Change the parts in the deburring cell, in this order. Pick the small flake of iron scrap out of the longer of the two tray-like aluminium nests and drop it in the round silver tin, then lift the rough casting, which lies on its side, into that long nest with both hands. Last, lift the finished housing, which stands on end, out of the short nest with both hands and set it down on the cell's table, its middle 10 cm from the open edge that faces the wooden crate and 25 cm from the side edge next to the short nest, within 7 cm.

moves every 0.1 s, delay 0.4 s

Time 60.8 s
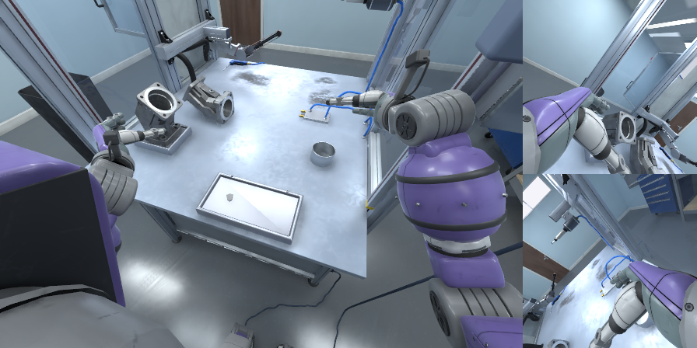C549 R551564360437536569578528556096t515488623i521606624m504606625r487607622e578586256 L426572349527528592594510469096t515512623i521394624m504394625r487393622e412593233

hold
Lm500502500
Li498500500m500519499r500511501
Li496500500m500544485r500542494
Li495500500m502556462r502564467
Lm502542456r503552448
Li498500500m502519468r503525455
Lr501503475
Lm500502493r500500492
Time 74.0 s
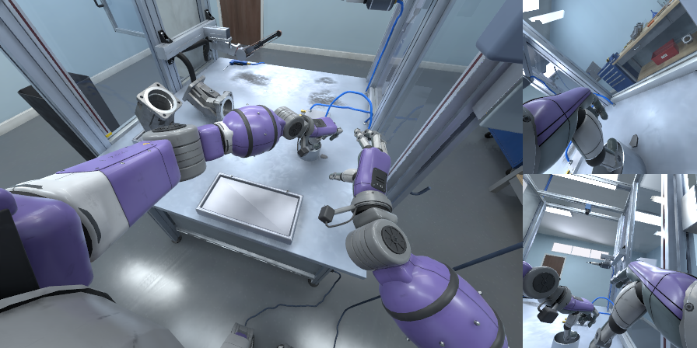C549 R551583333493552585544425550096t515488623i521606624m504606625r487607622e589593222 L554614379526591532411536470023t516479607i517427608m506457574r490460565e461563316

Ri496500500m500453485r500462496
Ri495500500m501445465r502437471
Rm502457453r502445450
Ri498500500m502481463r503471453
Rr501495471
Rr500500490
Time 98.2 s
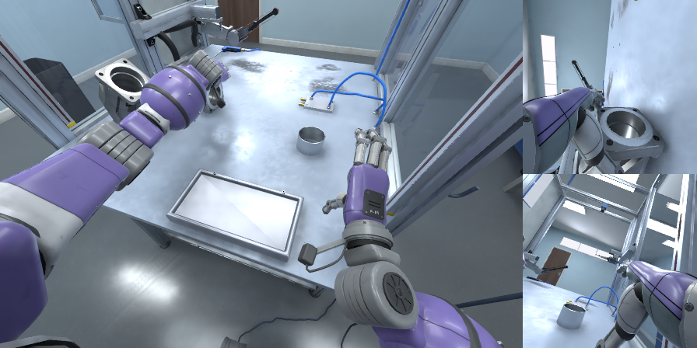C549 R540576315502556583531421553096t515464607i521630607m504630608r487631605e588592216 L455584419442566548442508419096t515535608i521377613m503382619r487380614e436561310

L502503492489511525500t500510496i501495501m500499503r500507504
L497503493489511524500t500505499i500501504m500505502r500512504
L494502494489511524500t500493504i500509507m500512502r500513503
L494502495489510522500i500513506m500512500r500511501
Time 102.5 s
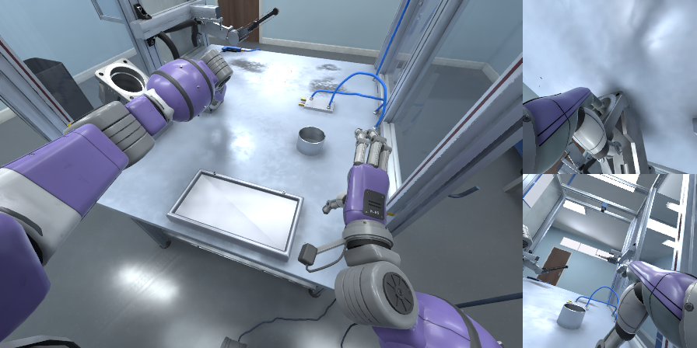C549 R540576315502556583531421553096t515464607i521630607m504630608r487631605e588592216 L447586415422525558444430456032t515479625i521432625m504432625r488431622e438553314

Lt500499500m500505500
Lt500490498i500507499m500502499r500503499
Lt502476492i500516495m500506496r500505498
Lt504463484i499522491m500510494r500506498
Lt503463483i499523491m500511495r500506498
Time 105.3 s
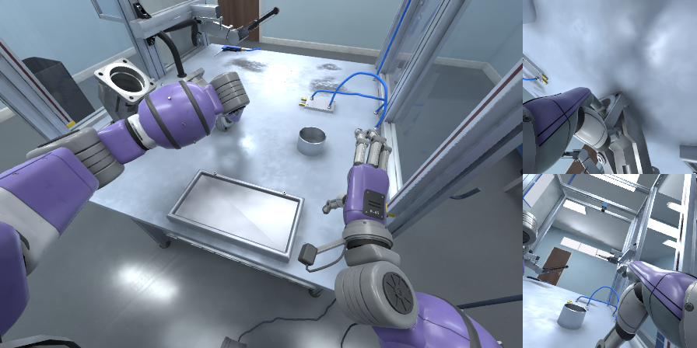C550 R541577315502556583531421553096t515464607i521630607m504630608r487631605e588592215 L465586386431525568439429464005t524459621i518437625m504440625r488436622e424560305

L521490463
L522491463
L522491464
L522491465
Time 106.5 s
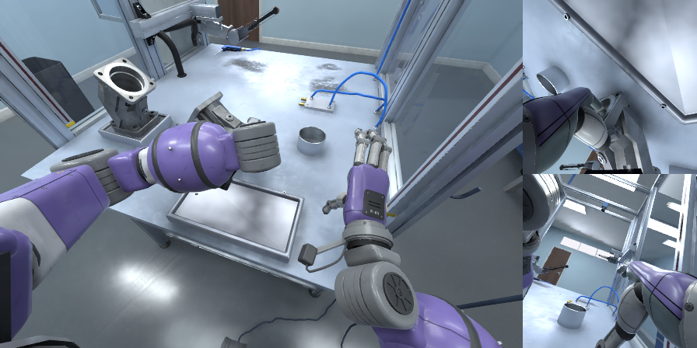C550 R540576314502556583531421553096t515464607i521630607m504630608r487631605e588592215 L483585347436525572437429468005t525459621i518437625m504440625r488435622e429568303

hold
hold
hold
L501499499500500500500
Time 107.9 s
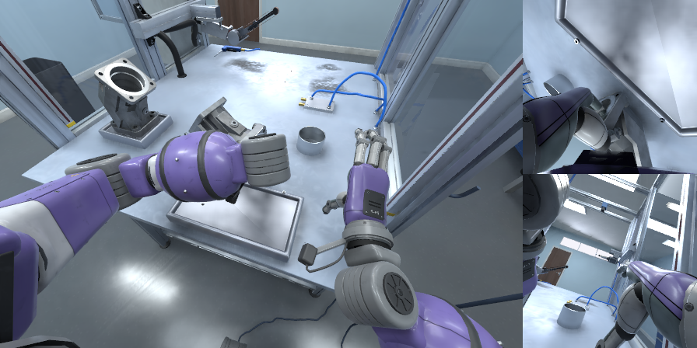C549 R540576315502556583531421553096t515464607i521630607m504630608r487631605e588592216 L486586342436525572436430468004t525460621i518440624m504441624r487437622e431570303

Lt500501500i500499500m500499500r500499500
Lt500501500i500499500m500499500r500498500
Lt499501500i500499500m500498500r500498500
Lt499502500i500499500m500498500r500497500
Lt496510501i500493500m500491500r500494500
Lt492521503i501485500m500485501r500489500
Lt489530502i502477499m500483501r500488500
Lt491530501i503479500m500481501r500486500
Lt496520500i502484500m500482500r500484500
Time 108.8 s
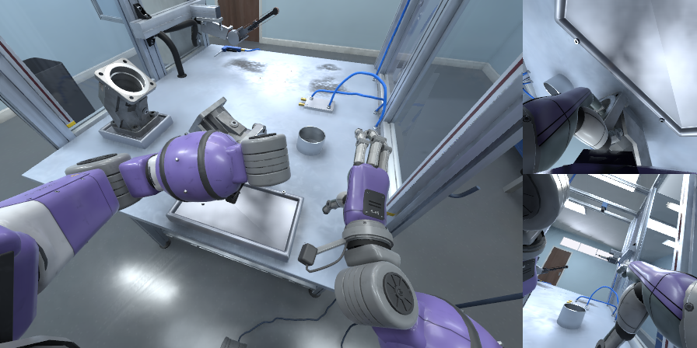C549 R540576315502556583531421553096t515464607i521630607m504630608r487631605e588592216 L486586342436525572436430467009t526462621i518436625m504439624r487434622e431570303

Lt500509501i501493501r500487500
Lt501502501
hold
L502500499
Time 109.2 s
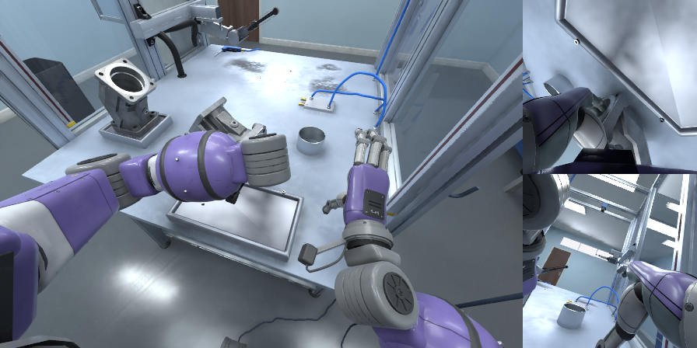C549 R540576315502556583531421553096t515464607i521630607m504630608r487631605e588592216 L486586342436525572436430468057t516490624i520415625m504420625r487420622e431570303

L506500497
L511501494
L515501492499501500500e512493508
L515500491e511474519
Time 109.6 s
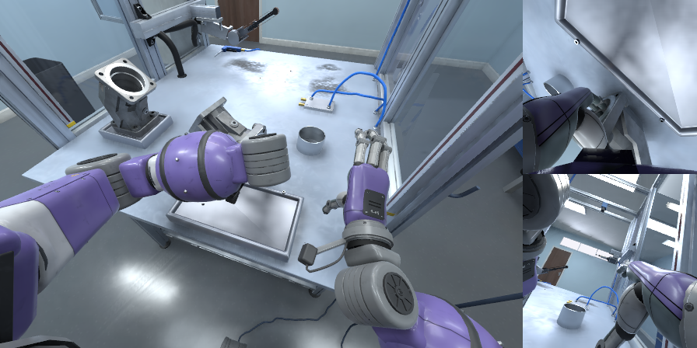C549 R540576315502556583531421553096t515464607i521630607m504630608r487631605e588592216 L486586342436525572436430468076t515499625i521408626m504408625r487408622e432570303

L513498492500502500500e509474517
L514497491500505500500e508486510
L515495491500511500500e503494504
L514493492500513500500e498495503
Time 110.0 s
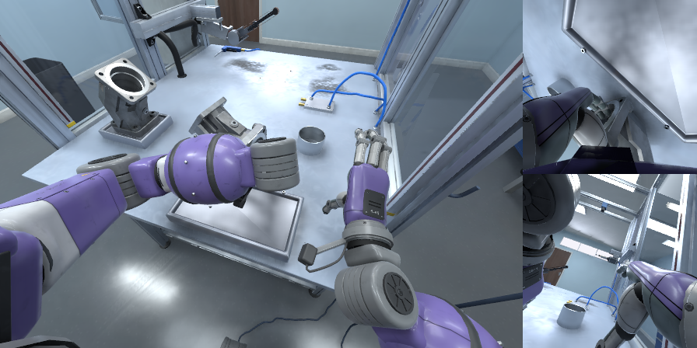C549 R540576315502556583531421553096t515464607i521630607m504630608r487631605e588592216 L490586340436525573436430468076t515499625i521408626m504408625r487408622e436570305

L509494495500511500500
L506496497499508500500
hold
L501499500500501499500
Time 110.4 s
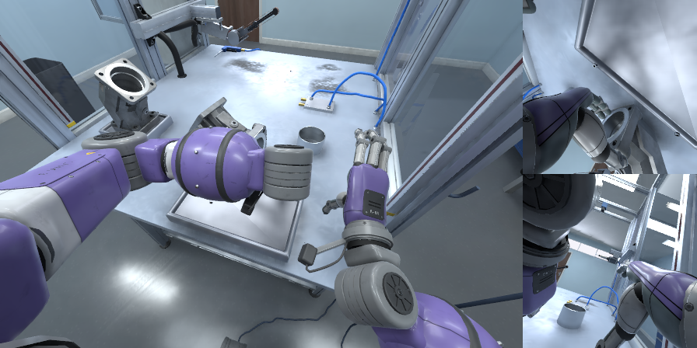C549 R540576315502556583531421553096t515464607i521630607m504630608r487631605e588592216 L496585336443525578434430474076t515499625i521408626m504408625r487408622e439562310

L500500500
hold
R500498500e497502498 L500498500
R499492501501500500500e483505488 L500492500e501499496
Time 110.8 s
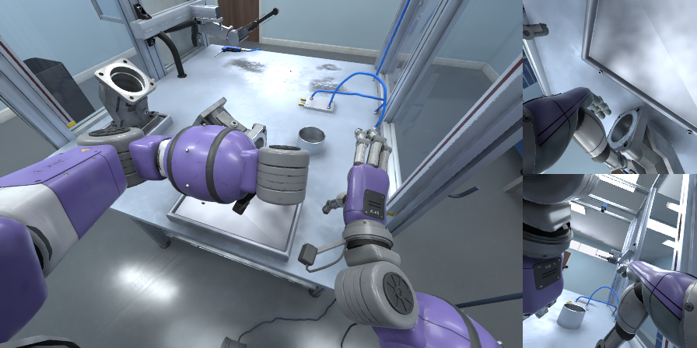C549 R540576315502556583531421553096t515464607i521630607m504630608r487631605e588592216 L500583335452525584431430482076t515499625i521408626m504408625r487408622e438561310

R499483501e469504478 L500482500501500500500e500494491
R500474500501500500500e461497475 L500474500502500500500e499486488
R500470500501500499500e461492479 L500470500e500481488
R500471500501500499500e465488483 L500471500501500500500e499480488
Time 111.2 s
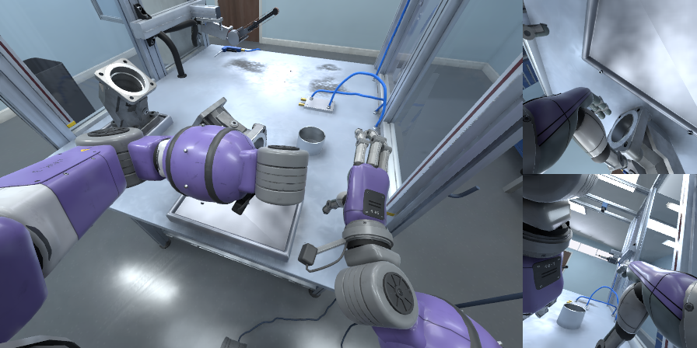C549 R540576315502556583531421553096t515464607i521630607m504630608r487631605e587592215 L500583335453526584431430482076t515499625i521408626m504408625r487408622e437561310

R500475500501500500500e470485486 L500475500e498479488
R500478499e473483487 L500478500e497478487
R500481499e474483488 L500481500e497479486
R500483500e471484489 L500484500e497481484
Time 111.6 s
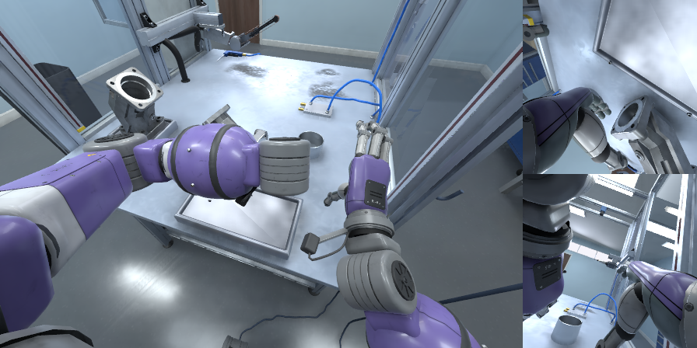C549 R542574319502555584530420552096t515464607i521630607m504630608r487631605e574600211 L501581339453524585431431481076t515499625i521408626m504408625r487408622e439564310

R500489500499500500500e468485488 L500489499499500500500e497484481
R500500500498500501500e468490488 L500500499497500500500e498492482
R500505500498501501500e477497492 L500505499e499500489
Re489501497
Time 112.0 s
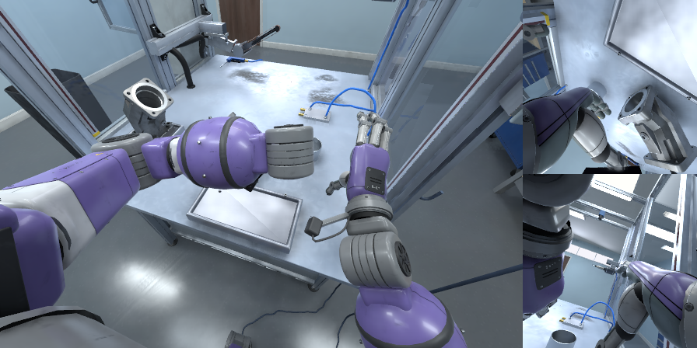C549 R544574326502554584530419551096t515464607i521630607m504630608r487631605e565604213 L503581346452523585431431480076t515499625i521408626m504408625r487408622e441566312

hold
L500496501
hold
Lt506496501i501496499m500499500
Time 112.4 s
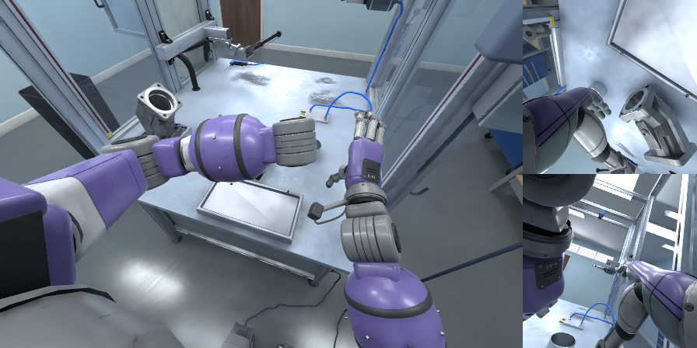C549 R547579334502556583531421552096t515464607i521630607m504630608r487631605e555606216 L506586354452526584431430482076t515499625i521408626m504408625r487408622e443568313

Lt534477499i502482495m500490500r500495499
Lt554450485i504468488m500472499r499486498
Lt550428466i505458476m500452486r497464489
Lt514421453i504470481m501456482r496457480
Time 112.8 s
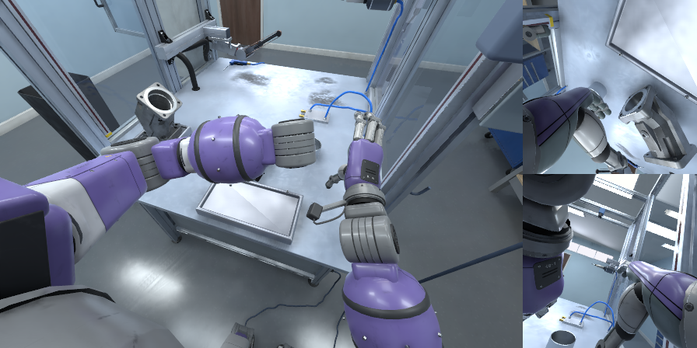C549 R547579333502556583531421553096t515464607i521630607m504630608r487631605e555606215 L506586353452526584431430482076t515499625i521408626m504408625r487408622e442568312

Lt489442462m501469480r497469483
Lt481469480i501492492m500489491r498484488
Lt492490493i500500499m500498498r499493494
Lt496498500i499517509m500513509r500501501
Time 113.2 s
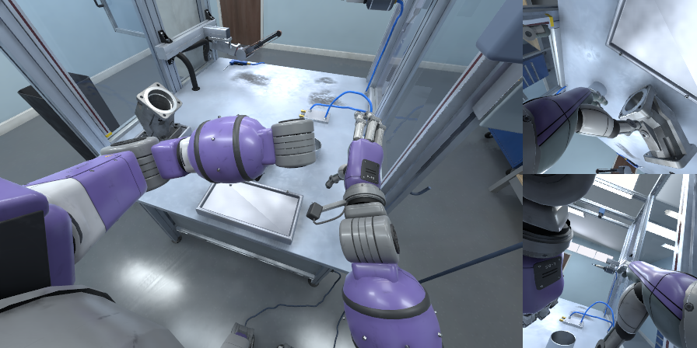C549 R547579333502556583531421553096t515464607i521630607m504630608r487631605e555606215 L506586353452526584431430482062t570456613i524377614m504379624r486391620e442568312

Lt502502502i497543513m500536514r501522512
Lt502504503i497551504m500553507r503547513
Lt503504503i498541494m500547499r503551504
Lt502503502m500530492r502539495
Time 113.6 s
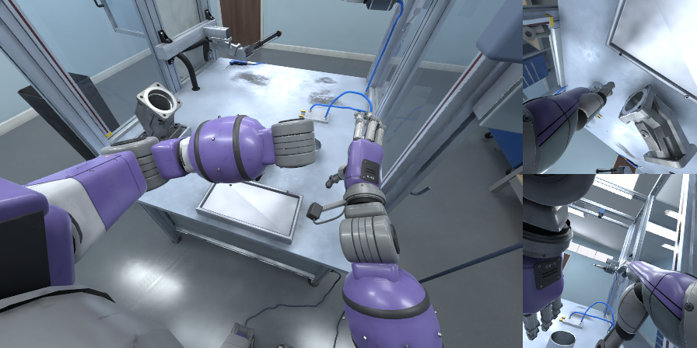C549 R547579333502556583531421552096t515464607i521630607m504630608r487631605e555606215 L506586353452526584431430482029t560399576i527359600m504351606r483358601e442568312

Lt503503501
Lr500508496
Lr500504497
Rt507504503i501501500m500501500
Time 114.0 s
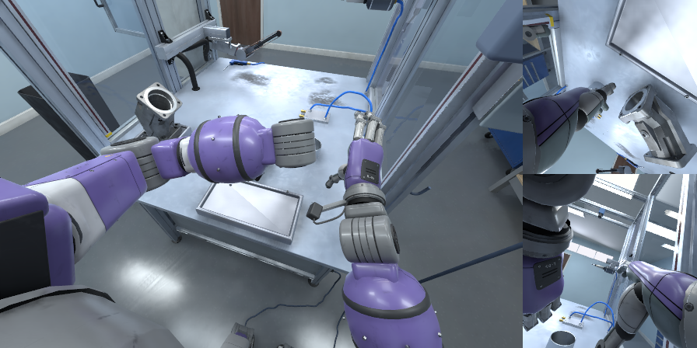C549 R547579333502556583531421552096t515464607i521630607m504630608r487631605e555606215 L506586353452526584431430482000t561402578i523412608m504403617r486401614e442568312

Rt536526510i502505498m500502501r500501499
Rt561559504i504510494m500513499r499505498
Rt561590485i505511492m500519496r497508497
Rt526603464i504506494m500517495r496511494
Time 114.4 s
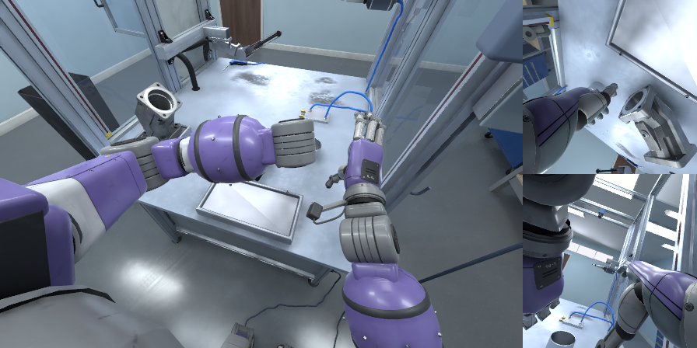C549 R547579333502556583531421552096t515464607i521630607m504630608r487631605e555606215 L506586353452526584431430482000t564404579i523419605m504416612r486421606e442568312

Rt487586461i502504496m500507498r497507497
Rt475549478m500503498
Rt483518494i500498502m500501500r499502499
Rt492504500i499480513m500489508r500496503
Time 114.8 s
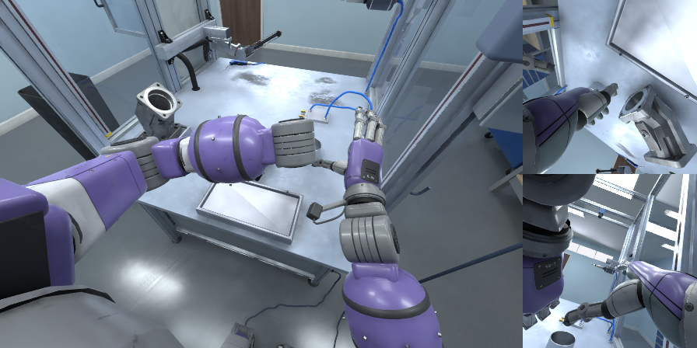C549 R547579333502556583531421552096t575516612i525639601m504643607r486636603e555606215 L506586353452526584431430482000t564404579i523419605m504416612r486422605e442568312

Rt498499502i497456515m501463517r501477513
Rt500497503i497449505m501443511r503452514
Ri498458495m501448498r503448503
Rt502498501m500468492r502463496
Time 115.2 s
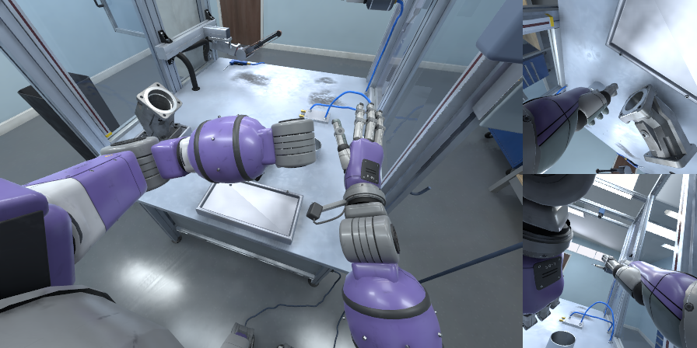C549 R547579333502556583531421552034t565599576i527643598m504652603r483644599e555606215 L506586353452526584431430482000t564404579i523419605m504416612r486422605e442568312

Rt501499501i500492496r501482495
Rr501491497
hold
L497499501500498499500
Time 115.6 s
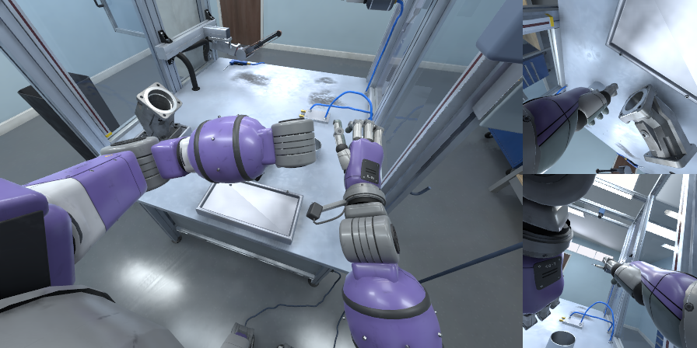C549 R547579333502556583531421552000t563597579i523588609m505597617r486599613e555606215 L506586353452526584431430482000t564404579i523419605m504416612r486422605e442568312

L493497503500494497500
L486495506500488493500
L478493509500482489500
L471491511499476485500
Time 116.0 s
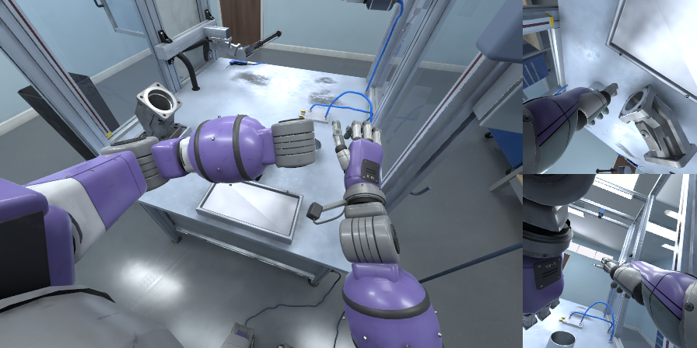C549 R547579333502556583531421552000t564596580i523580605m505585612r487579606e555606215 L506586353452526584431430482000t564404579i523419605m504416612r486422605e442568312

L465489513499470482500
Re511499502 L473491511500476486500
Re528495506 L487496506
Re539492509 L498499501500498499500
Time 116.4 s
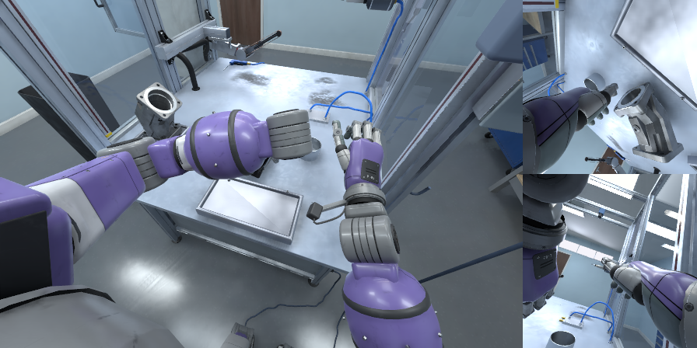C549 R547579333502556583531421552000t564596580i523580605m505585612r487579606e555606215 L500584355442531576428437471000t564404579i523419605m504416612r486422605e440568312

Re542488511
R500500500e543485513
Re543482516 L500500500
R500501500499499500500e540480517
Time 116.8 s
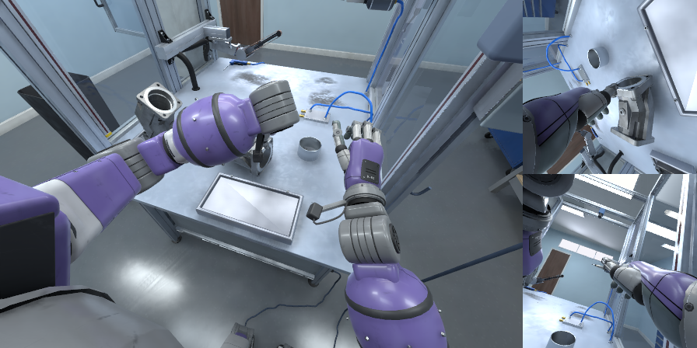C549 R546579333502556583531421553000t564596580i523580605m505585612r487579606e560605216 L489581359429544555430450449000t564404579i523419605m504416612r486422605e438569311

Re538477518
Re533475519
Re531473521
Re528473521
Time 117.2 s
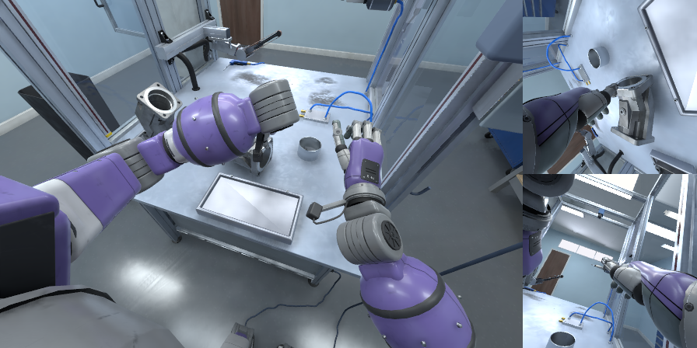C549 R546579333502556583531421552000t564596580i523580605m505585612r487579606e577599222 L489581359429544555430450449000t564404579i523419605m504416612r486422605e438569311

Re524473521
Re521471522
Re519470522
Re515471522
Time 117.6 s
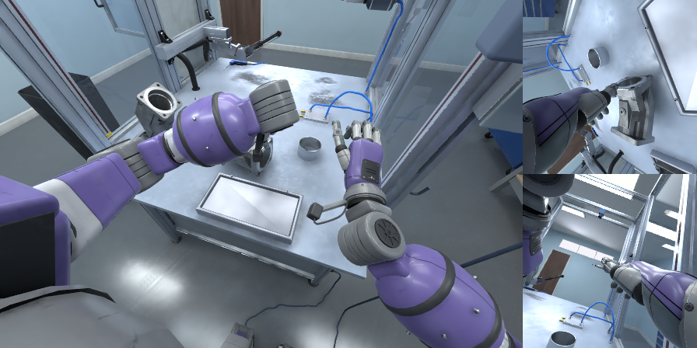C549 R546579333502556583531421553000t564596580i523580605m505585612r487579606e592589230 L489581359429544555430450449000t564404579i523419605m504416612r486422605e438569311

Re513470522
Re511469522
R499500498499501501500e505477518 L494498503500494496500
R498501494499504505500e498494511 L481496508499481489500
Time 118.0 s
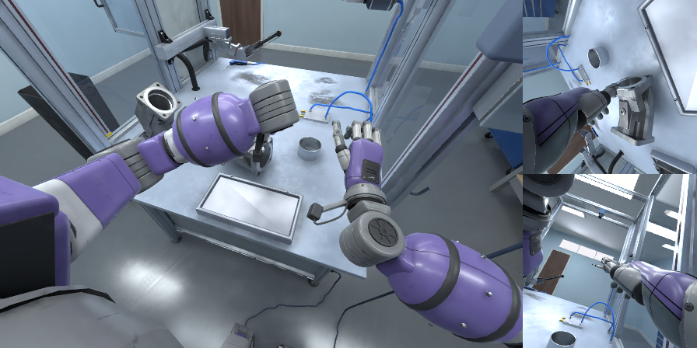C549 R546579333502556583531421553000t564596580i523580605m505585612r487579606e601577239 L489581359429544555430450449000t564404579i523419605m504416612r486422605e438569311

R494503490498507510500e490509506 L472494511499471483500
R491506487497511517500e482520506 L471495511499468481500e492492503
R487508489496514523500e474526509 L475496510500468481500e484477509
R483513493494515529500e467531510 L477498509500468481500e481472509
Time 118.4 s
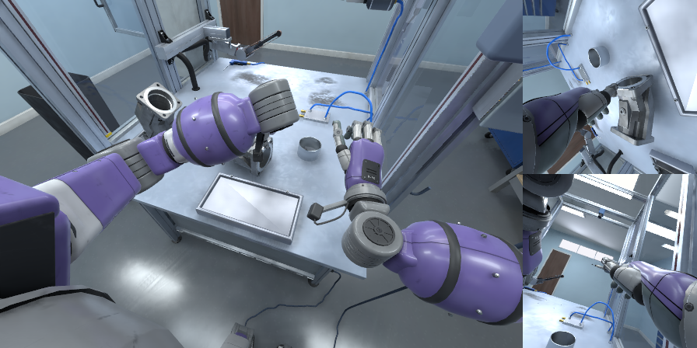C549 R547579333502556583532421553000t564596580i523580605m505585612r487579606e606565247 L488581359428545552431452446000t564404579i523419605m504416612r486422605e438569311

R478516502494515533500e462531510 L479499510500467480500e484477506
R475518513494513535500e461527510 L483502510499468480500e489486503
R473519523494510536500e461523510 L487503511499468480500e494492502
R472519531493508536500e462518510 L491503512500468481500e498497501
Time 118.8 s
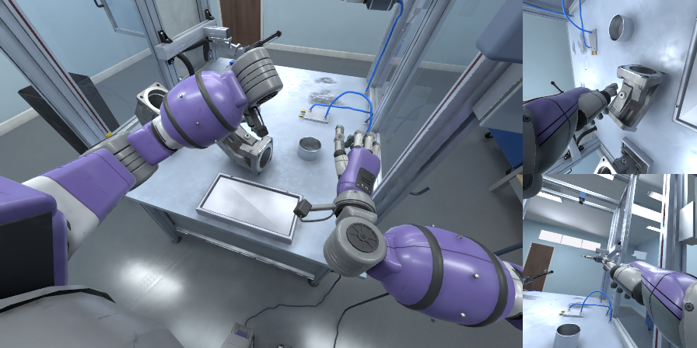C549 R543581328500559580556434549000t564596580i523580605m505585612r487579606e599572250 L476580362427565518450467420000t564404579i523419605m504416612r486422605e434565312

R469518537493507536500e462513512 L493504513500467481500e499496501
R467515540493506536500e466505516 L495505514500468480500e495489502
R466513542492504535500e467501517 L496505516500468480500e492484503
R466510544492503533500e465498518 L498504519500468481500e498490503
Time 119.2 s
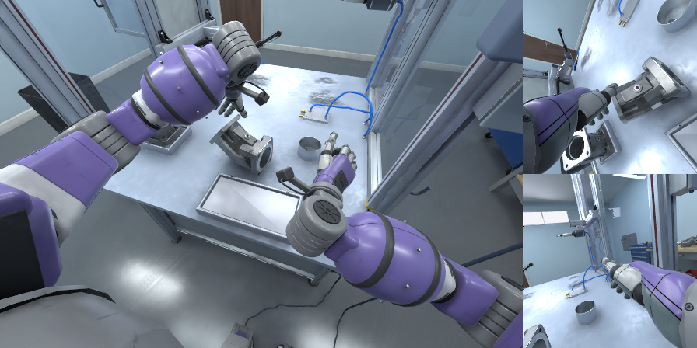C549 R532589332483563576589476539000t564596580i523580605m505585612r487579606e583584255 L470581365448584487485475404000t564404579i523419605m504416612r486422605e429558314

R466508544492503532500e464496518 L500504522500467480500e505499503
R470506540493502528500e473490519 L502506524500468480500
R476504532495501522500e487484520 L503506523499470482500
R484501522497501515500e497483517 L503504521500474484500
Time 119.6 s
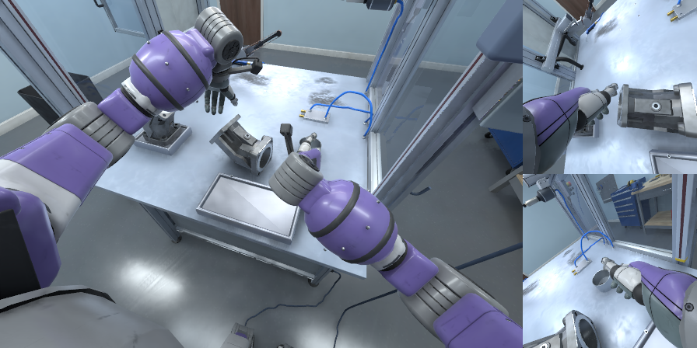C549 R517596349458556572591529530000t564596580i523580605m505585612r487578606e567587261 L469583370485594469524473407000t564404579i523419605m504416612r486422605e428554315

R491501512499501508500e501488511 L503503516500479488500
R496500506500500503500 L502503511500484491500
L501502507501491495500
L501501503501496498500
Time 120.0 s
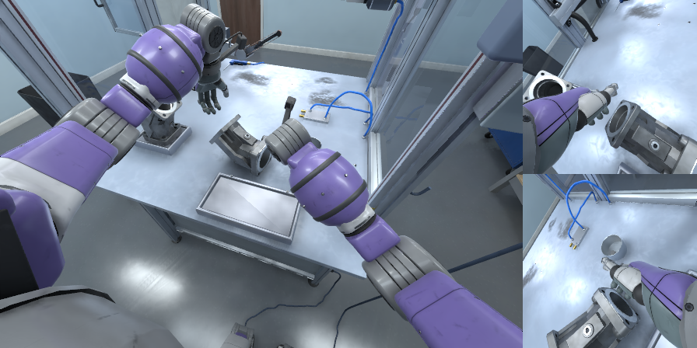C549 R503599365440542568571567522000t564596580i523580605m505585612r487578606e556583269 L471585380527592471555460427000t564404579i523419605m504416612r486422605e431554316

R501499500500500500500
L500500500
hold
R500503500 L500501500
